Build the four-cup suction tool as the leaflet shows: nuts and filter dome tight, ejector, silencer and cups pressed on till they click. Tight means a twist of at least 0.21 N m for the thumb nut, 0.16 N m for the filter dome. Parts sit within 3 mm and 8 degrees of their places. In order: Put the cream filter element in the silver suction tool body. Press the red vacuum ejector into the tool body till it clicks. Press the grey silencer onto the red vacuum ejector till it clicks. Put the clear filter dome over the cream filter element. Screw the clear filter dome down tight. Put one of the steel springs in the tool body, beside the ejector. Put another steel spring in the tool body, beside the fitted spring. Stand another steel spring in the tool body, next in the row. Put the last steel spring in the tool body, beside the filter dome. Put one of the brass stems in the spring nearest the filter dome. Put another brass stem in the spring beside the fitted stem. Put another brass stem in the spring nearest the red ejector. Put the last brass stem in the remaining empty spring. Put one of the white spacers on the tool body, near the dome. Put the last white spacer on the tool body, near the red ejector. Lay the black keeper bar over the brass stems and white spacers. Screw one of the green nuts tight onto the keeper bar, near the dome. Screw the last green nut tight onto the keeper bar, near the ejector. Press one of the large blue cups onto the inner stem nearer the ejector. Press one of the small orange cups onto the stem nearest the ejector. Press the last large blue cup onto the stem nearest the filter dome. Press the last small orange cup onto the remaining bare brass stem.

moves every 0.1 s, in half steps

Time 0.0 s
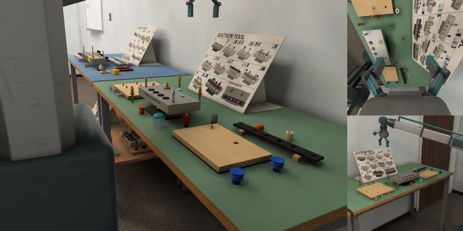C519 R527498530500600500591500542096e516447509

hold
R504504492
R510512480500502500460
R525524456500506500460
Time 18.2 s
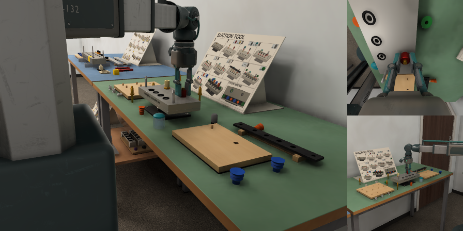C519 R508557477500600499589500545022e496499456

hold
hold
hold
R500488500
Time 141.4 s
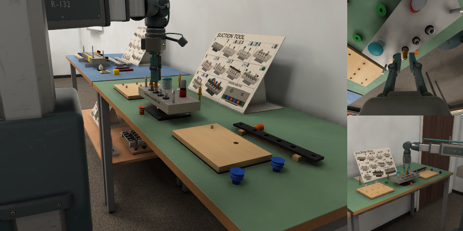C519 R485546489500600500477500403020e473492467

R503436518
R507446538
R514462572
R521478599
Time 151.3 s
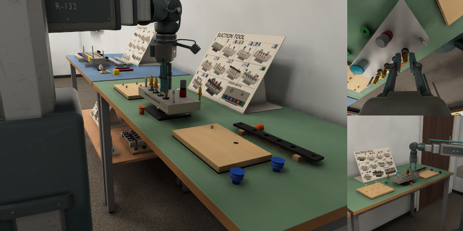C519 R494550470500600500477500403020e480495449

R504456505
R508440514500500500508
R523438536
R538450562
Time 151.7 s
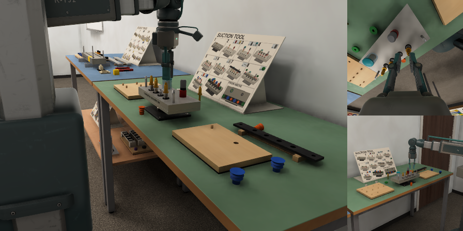C519 R497541474500600501477501403024e481487452

R553472586
R562494598
R564510603
R564520603
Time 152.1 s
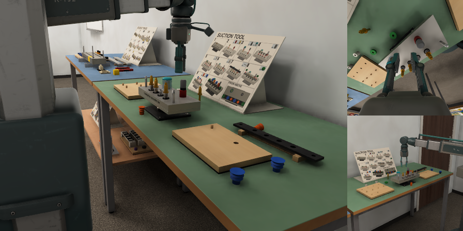C519 R507539490500600500477500403028e491485468

R563528602
R563534600
R562540598
R559546597
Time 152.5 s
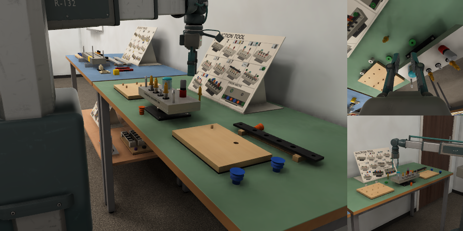C519 R518546508500600500476500403028e503489485

R553548586
R546548574
R532542552
R519532531
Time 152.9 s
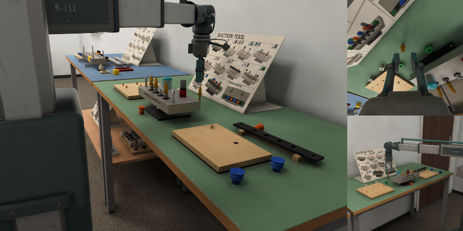C519 R526554520500600500477500403028e511496499

R508520514
hold
hold
hold
R499504498
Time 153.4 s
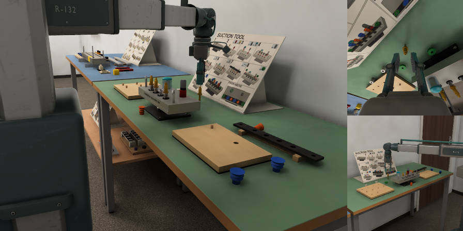C519 R526556521500600500477500403028e512499501

R499512498
R499524498
R500534500
R500538500
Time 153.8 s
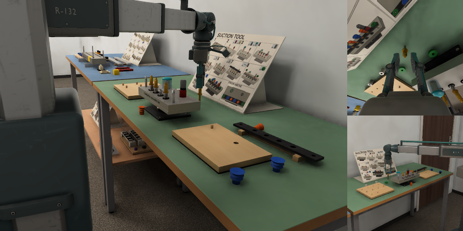C519 R526560521500600500477500403028e512502500

R500538500
R500530500
R500518500
R500508500
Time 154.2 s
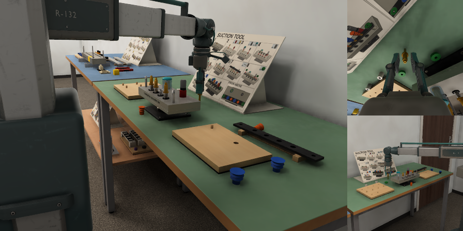C519 R526565521500600500477500403028e512506500

hold
R500502500500500500480
hold
hold
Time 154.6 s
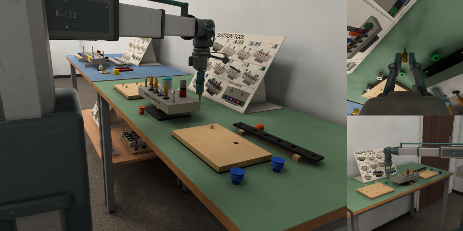C519 R526565521500600500477500403013e512507500

hold
hold
hold
R500498500
R499486498
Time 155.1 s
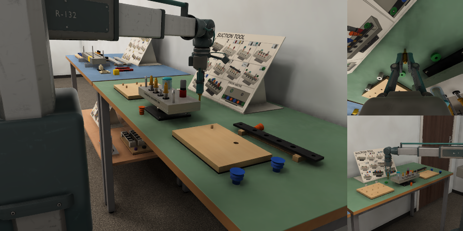C519 R526565521500600500477500403011e512507500

R496472495
R483450479
R464436461
R447430440
